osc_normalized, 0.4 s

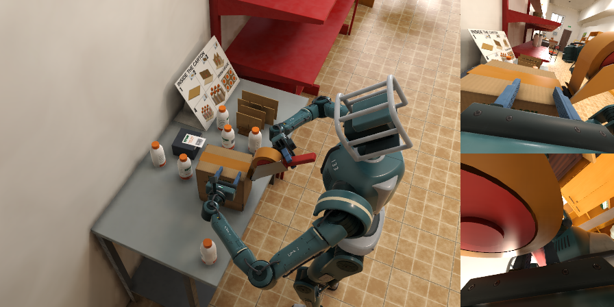R 275 30 1208, -52 81 29, -55 -5 -83, 23. L 497 90 1106, 5 -99 -15, -100 -5 0, 66. Base. Camera 107 982 2432, 25 -58 -78, -92 -39 -1

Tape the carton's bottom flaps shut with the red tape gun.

[0.027, -0.003, 0.061, 0.002, -0.036, -0.001, 0.99, 0.000, 0.000, 0.000, 0.000, 0.000, 0.000, -0.20, 0.000, 0.000, 0.000]
